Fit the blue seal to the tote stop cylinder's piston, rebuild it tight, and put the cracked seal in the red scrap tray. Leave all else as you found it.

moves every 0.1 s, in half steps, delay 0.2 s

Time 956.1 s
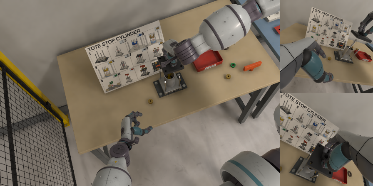C563 R504777429499600503469497595025t523537652i534583654m509582654e620691435 L470804361564564542555499417042t521485653i521399654m508446593e449713218

hold
hold
hold
hold
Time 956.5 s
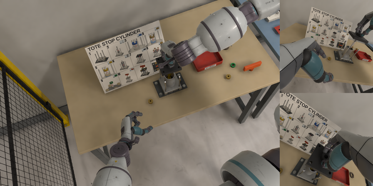C563 R504777429499600503469496595025t523537652i534583654m509582654e619692435 L470804361564564542555499417042t521485653i521399654m508446593e449713218

hold
R501498498
R501498498
hold
hold
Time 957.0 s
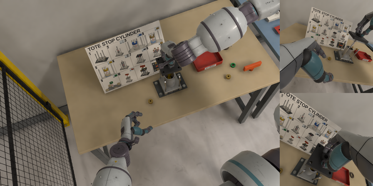C563 R504778429499600503469496595025t523537652i534583654m509582654e619692435 L470804361564564542555499417042t521485653i521399654m508446593e449714218

R502504494501496498500
R504512491501492498500
R503518493
R503516499500498500500
R500512500
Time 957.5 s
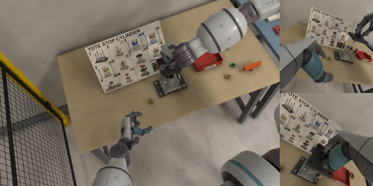C563 R504780428499600503465497594025t523536652i534583654m509582654e620693435 L470804361564564542555499417042t521485653i521399654m508446593e449714218

R500508500
R500506500e498500499
R500506500e498500499
hold
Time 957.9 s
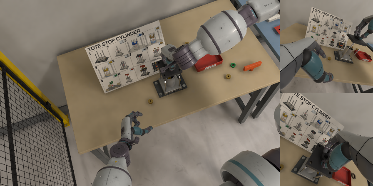C563 R505783428499600503465497594025t523536652i534583654m509582654e619695436 L470804361564564542555499417042t521485653i521399654m508446593e449714218

hold
hold
hold
hold
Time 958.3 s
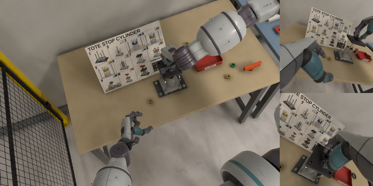C563 R504784428499600503465497594025t523536652i534583654m509582654e619695436 L470804361564564542555499417042t521485653i521399654m508446593e449714218

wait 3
R501510498
R502524496
R502532496499500502500e497516503
R501528498e497512501
R503520499
R501510498
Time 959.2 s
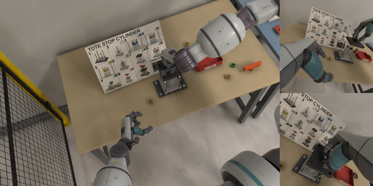C563 R505791428499600503465497594025t523537652i534583654m509582654e618698436 L470804361564564542555499417042t521485653i521399654m508446593e449714218

R501508498
R500506500
hold
R501500498
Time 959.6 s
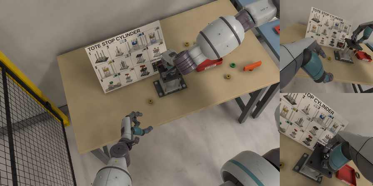C563 R505793428499600503465497594025t523537652i534583654m509582654e618700436 L470804361564564542555499417042t521485653i521399654m508446593e449713218

R501496498
hold
hold
R500506500
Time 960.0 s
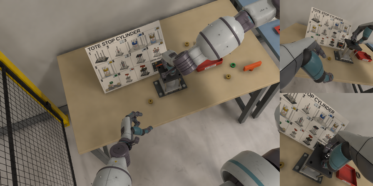C563 R505793427499600503465497594025t523537652i534583654m509582654e618700436 L470804361564564542555499417042t521485653i521399654m508446593e449713218

R500516500
R500522500
R500522500e496508500
R503520499
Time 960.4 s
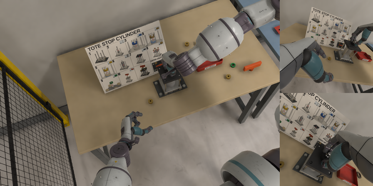C563 R505797428499600503465497594025t523537652i534583654m509582654e617703437 L470804361564564542555499417042t521485653i521399654m508446593e449713218

R501514498
R501506498
hold
hold
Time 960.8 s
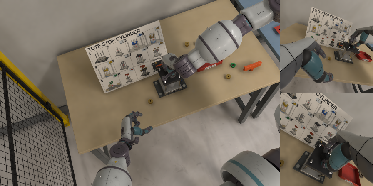C563 R505800428499600503465497594025t523537652i534583654m509582654e616704437 L470804361564564542555499417042t521485653i521399654m508446593e449713218

R500500500t501516495i498490498m500493497
R500498500t500506498i499497499m500497499
Rt500499500i500501500m500501500
hold
Ri500501500m500501500
R500498500t500499500m500501500
R500486500t500498500i500503500m500503500
R500472500t500492500i500507500m500507500
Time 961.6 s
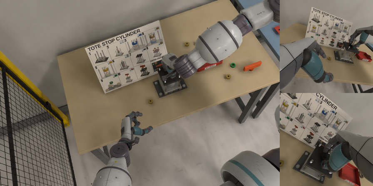C563 R505800428499600503465497594030t523534653i534586655m509584654e617704437 L470804361564564542555499417042t521485653i521399654m508446593e449714218

R500458500t499488500i500509500m500510500e503474497
R501452498i500506500m500507501e504468495
R500440500i500502500e509464495
R499436502m500501500e510464496
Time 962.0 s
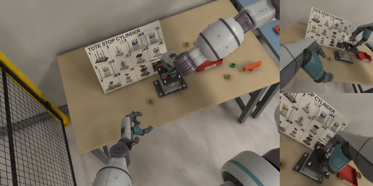C563 R505792427499600503465497594049t522524653i534594655m509593654e618699436 L470804361564564542555499417042t521485653i521399654m508446593e449714218

R499460502
R500488500t500500501
hold
hold
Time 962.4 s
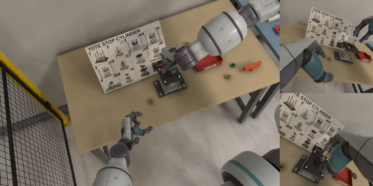C563 R505784427499600503465497594052t522522653i534594655m509594654e619695436 L470804361564564542555499417042t521485653i521399654m508446593e449714218

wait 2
Rt500499500i500502500m500499500
Rt500491501i498511502m499489496
Rt499479501i494523501m498470475
Rt500472500i493524500m499463451
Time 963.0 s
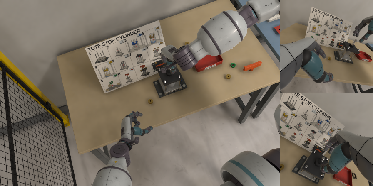C563 R505784428499600503465497594054t521520654i533598656m508591653e619695436 L470804361564564542555499417042t521485653i521399654m508446593e449714218

Rt500474497i493523496m501475453
Ri493513496m501494472
Rm501498489
Rm501499493
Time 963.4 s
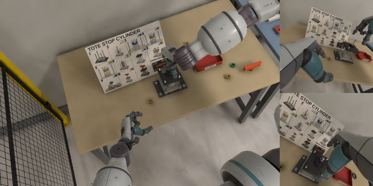C563 R505784428499600503465497594084t521488652i523629653m508556599e619695436 L470804361564564542555499417042t521485653i521399654m508446593e449714218

hold
hold
Rm500500499
hold
